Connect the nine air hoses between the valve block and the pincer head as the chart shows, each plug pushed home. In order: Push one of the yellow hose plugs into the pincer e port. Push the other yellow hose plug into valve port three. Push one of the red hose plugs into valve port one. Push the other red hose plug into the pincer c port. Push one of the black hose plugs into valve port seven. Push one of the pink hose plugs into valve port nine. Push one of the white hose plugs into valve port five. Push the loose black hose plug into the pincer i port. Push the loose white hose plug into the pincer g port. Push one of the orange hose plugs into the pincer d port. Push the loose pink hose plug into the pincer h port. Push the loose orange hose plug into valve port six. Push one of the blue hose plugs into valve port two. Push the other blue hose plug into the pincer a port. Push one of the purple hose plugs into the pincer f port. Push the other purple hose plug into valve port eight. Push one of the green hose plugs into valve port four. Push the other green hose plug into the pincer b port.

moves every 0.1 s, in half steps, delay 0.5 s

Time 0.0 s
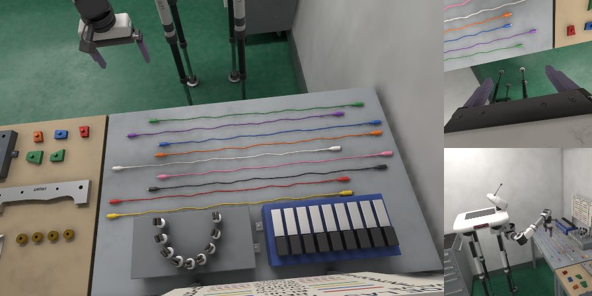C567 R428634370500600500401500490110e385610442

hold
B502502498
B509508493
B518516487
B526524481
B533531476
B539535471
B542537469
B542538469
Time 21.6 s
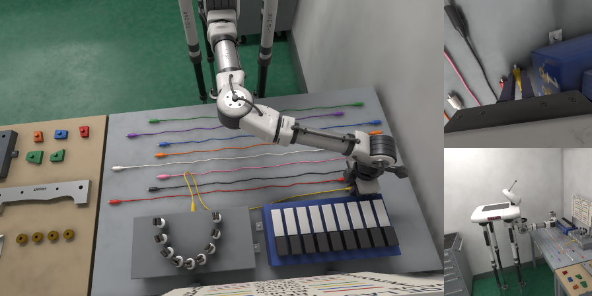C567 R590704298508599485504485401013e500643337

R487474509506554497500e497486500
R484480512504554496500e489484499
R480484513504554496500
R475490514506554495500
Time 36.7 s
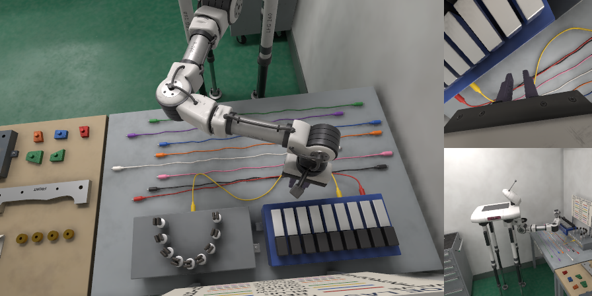C567 R540685296495599486406500533021e464637341

R381502494499534501500e437500546
R380500493500534503500e441500548
R379500494501536501500e445502550
R377500495500536500500e449498548
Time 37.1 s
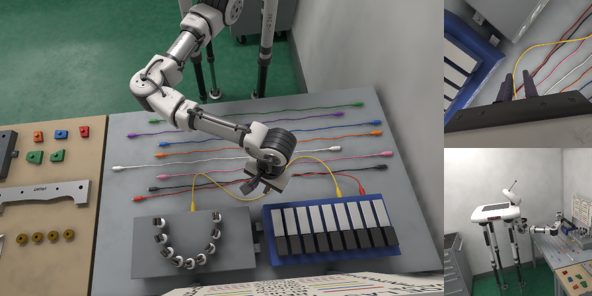C567 R515686295491599487417500556021e446638350

R377502495499534501500
R380502496499532501500
R381502497500532500500e465502542
R380502496501530501500e471494537
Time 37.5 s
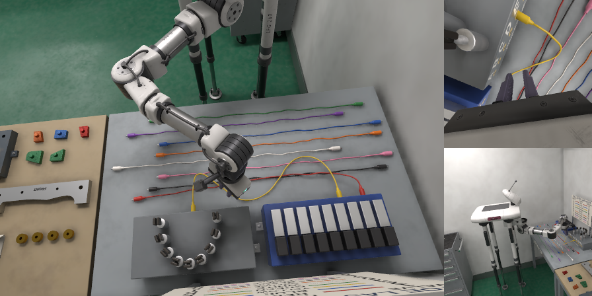C567 R489686294487599490434499575021e432638360

R379502494500528503500e473494538
R380504496499528501500e477500534
R381508497499526501500e482504527
R398520498499522501500e485506525
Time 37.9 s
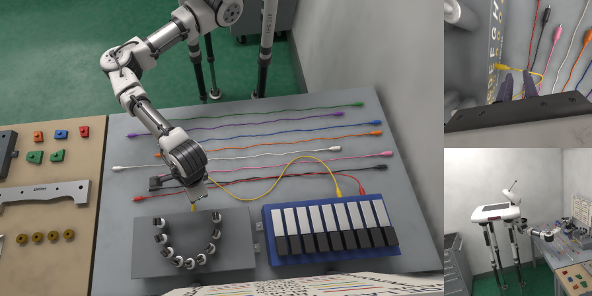C567 R464687293485599493455500589021e422639370

R418532499499516501500
R442532499500510500500
R462526500500506500500
R482518501
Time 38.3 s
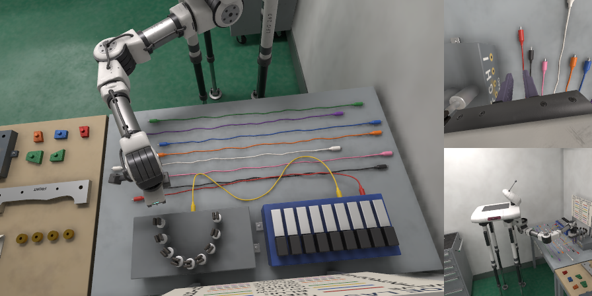C567 R438687292484599496474500597021e416639378

R492508500
R497502500
R500500500
hold
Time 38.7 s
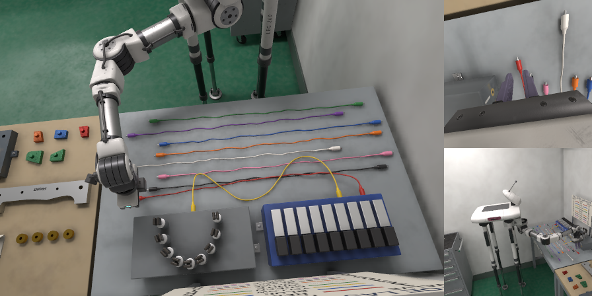C567 R422693292483599498485500599021e414641382

hold
R501512501e500496500
R500526503
R500536503
R499544501
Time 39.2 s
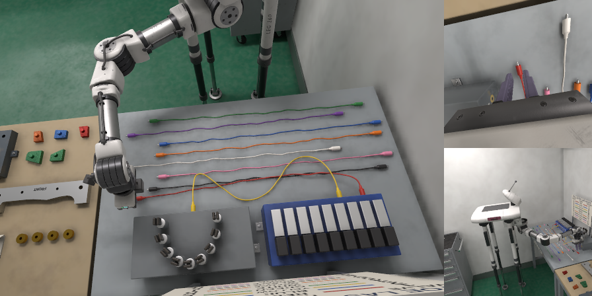C567 R420695292483599497485500599021e414642382

R500538500
R500532500
R500520500
R500510500
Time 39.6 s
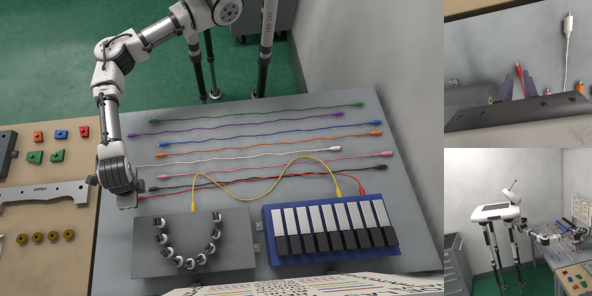C567 R421698292483599497485500599021e414642383

R500504500500500500478
hold
hold
hold
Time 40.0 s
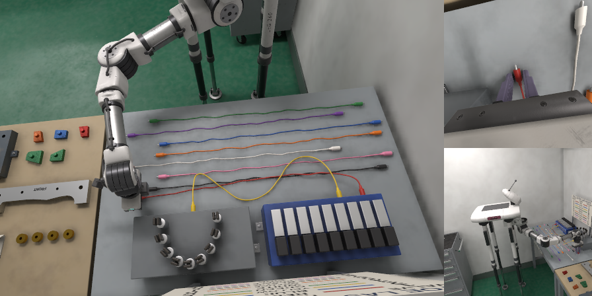C567 R421706292483599497485500599021e414647383

hold
hold
hold
hold
R503486500500498500500
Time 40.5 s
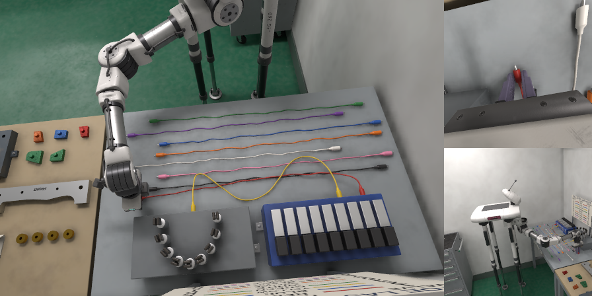C567 R421706292483599497485500599013e414648383

R508466500500494500500
R524440503500478500500e494466505
R541428506500462500500e493456507
R561440507500452500500
R576464509500448500500
R582486510500446500500
R582496510500446500500e503500494
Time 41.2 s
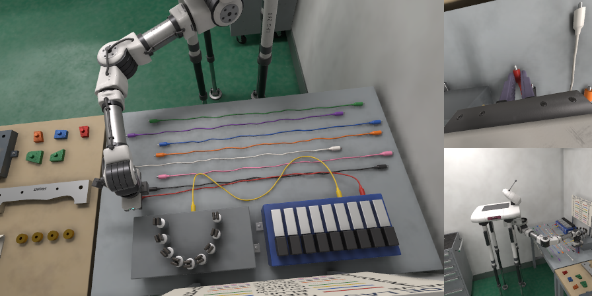C567 R421703292483599497484500599012e414646383

R579502510501446499500e503500494
R579502510501444499500e506500489
R577504508500446500500e506502489
R579502510500446500500e506502489
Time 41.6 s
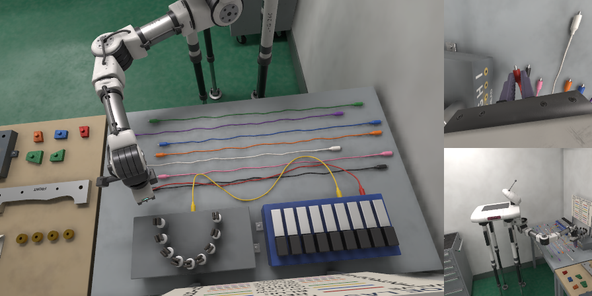C567 R433691294485598491453500588012e413640384

R579502512500446500500e508504488
R582502510501446499500e511506482
R588504504501446499500e520500468
R589508497500448500500
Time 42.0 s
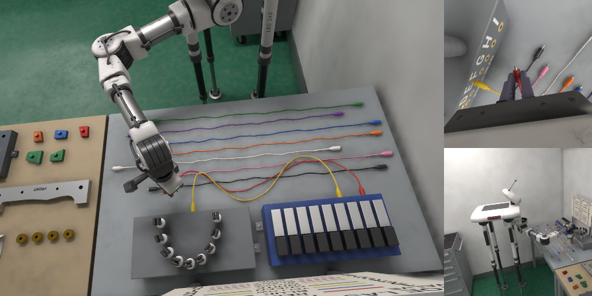C567 R450691296489598487422500563012e413640383

R576512477500454500500
R556520457499464499500
R531522453499480499500
R512518462500494500500
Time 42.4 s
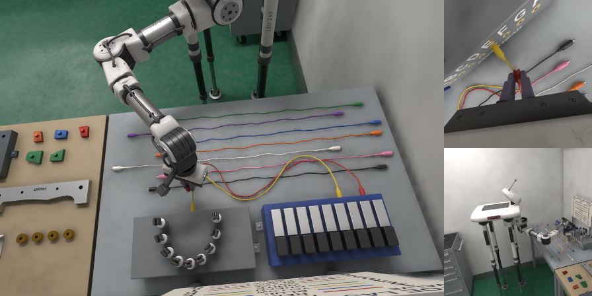C567 R467691298495598483404500528012e415641380

R503510476
R499504487
R499502496
hold
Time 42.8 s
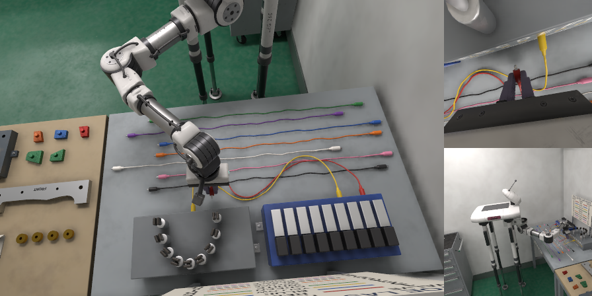C567 R483694294501599483400500494012e422642371

hold
hold
R499498496
R498498491
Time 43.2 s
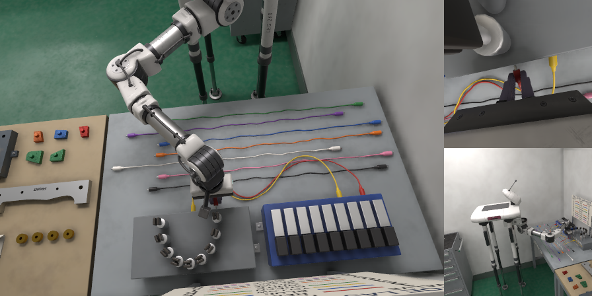C567 R484697288501599483400500491012e425644367

R499498487
R501500486e508490490
R501500483e509490489
R501498483
R501498480
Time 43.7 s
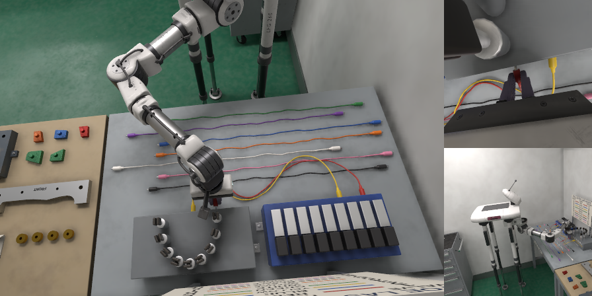C567 R484696287501599483400500492012e425644367

R501500477
hold
hold
R499498496
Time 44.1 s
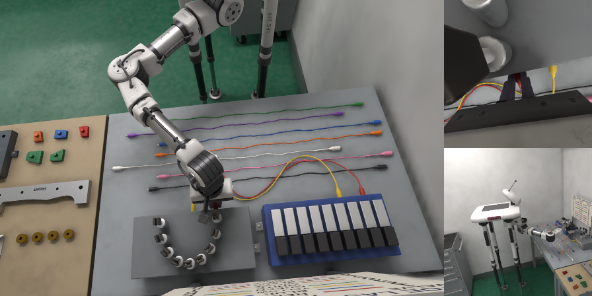C567 R484696285501599484400500491012e427643365

R499498501
R498498504
hold
hold
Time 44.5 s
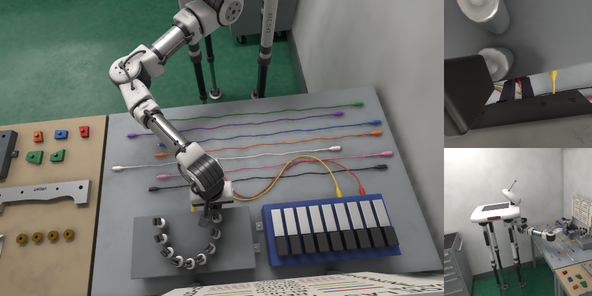C567 R484696284501599485400500491012e428643364

R500498503500500500515
R500498503500500500509
hold
hold
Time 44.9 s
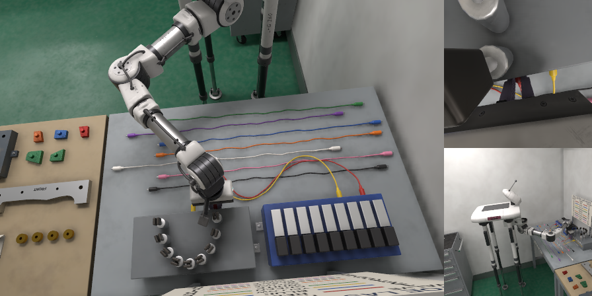C567 R484697284501598483400500491012e427643365

R500496503
R500482508
R502464517
R523448528500492500500
R553444535500484500500e506468492
R588464534501476501500e524476476
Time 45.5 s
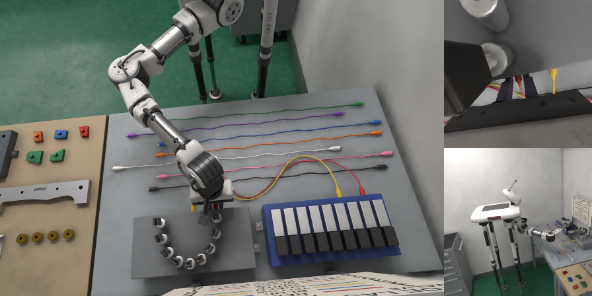C567 R484696284501598483400500491021e427643365

R609486528501468501500e542492460
R619502524500462500500e551500452
R622502524500460500500e556500452
R622500524503460500500e562498449
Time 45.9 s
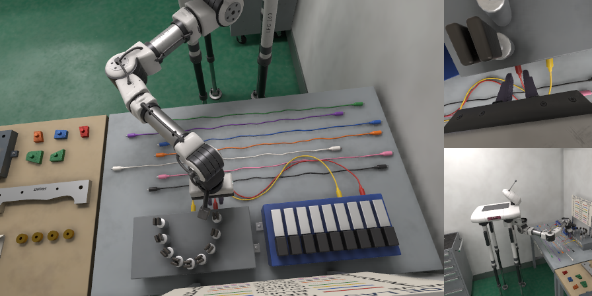C567 R486689288502598482401500490021e426640366

R621500523503458500500e569500451
R619502521500456500500e576502453
R622502522500454500500e579502456
R622502524500452500500e583500457
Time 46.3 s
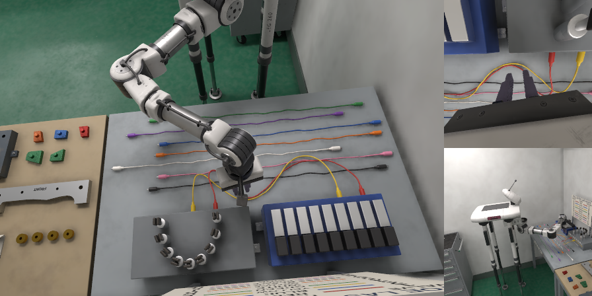C567 R507685294505599483405499468021e433637359

R621502526500452500500e588500463
R619502524500454500500e592500468
R619502524500454500500e596500472
R619504524500454500500e600500477
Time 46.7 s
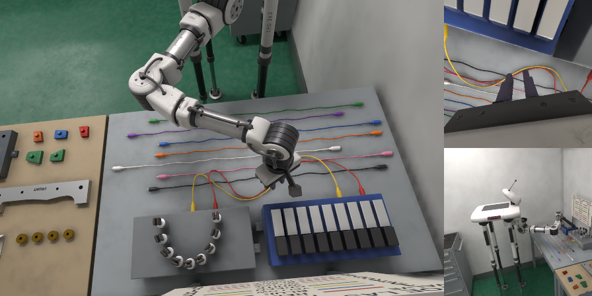C567 R532685299509599487419499441021e448637349

R621504523500456500500e606500483
R621504523500458500500e610500490
R619504524500458500500e612502496
R619506524500460500500e614502504
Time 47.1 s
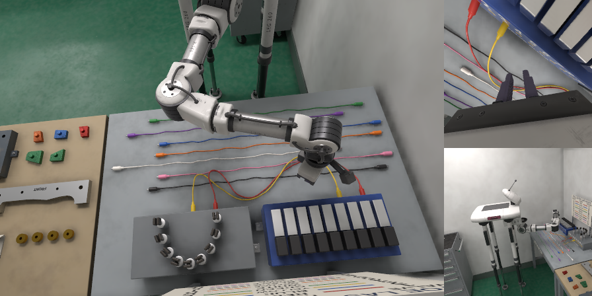C567 R558685304512599491444499417021e467637341

R616510524500464500500e614502513
R602520521500470500500e602504518
R583530517500478500500
R559532511500486500500
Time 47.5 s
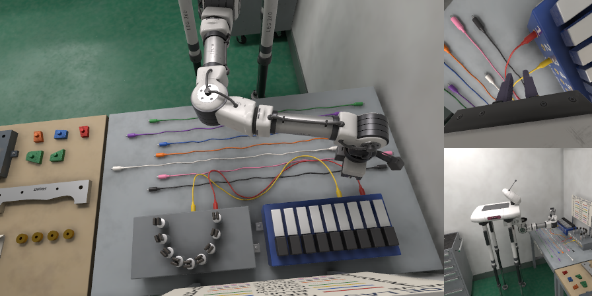C567 R583686309514599496474499403021e489637337

R538528509499492499500
R520518504
R508508500
R503502500
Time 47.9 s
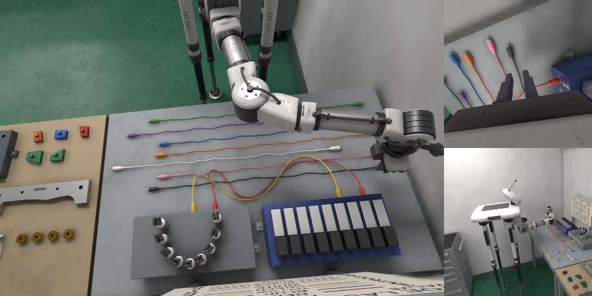C567 R607689314514599500501500400021e513637339

hold
hold
hold
R499512499
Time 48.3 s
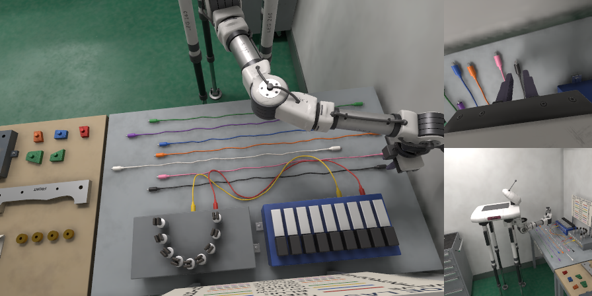C567 R617694316514599501508500400021e522640342

R497526500500498500500
R497538500500496500500
R497542500500496500500
R499540501
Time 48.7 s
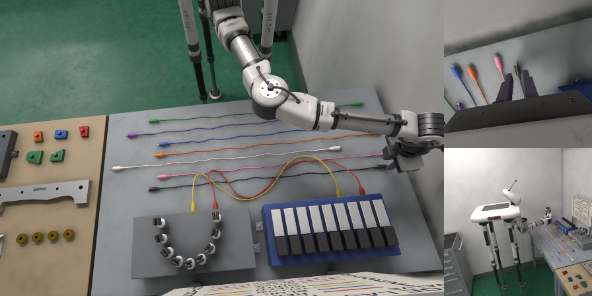C567 R617695316514599501508500400021e523640342

R500532500e501512501
R500520500e503502500
R500510500
hold
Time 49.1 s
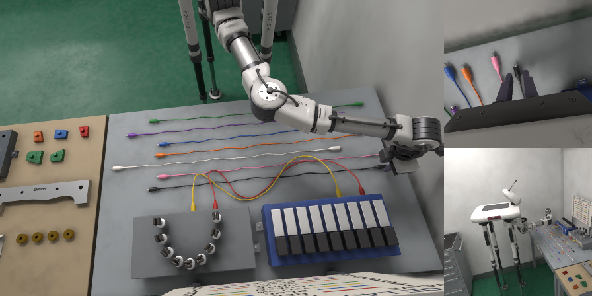C567 R617700316514599501510500400021e522643342

hold
R500504500500500500478
hold
hold
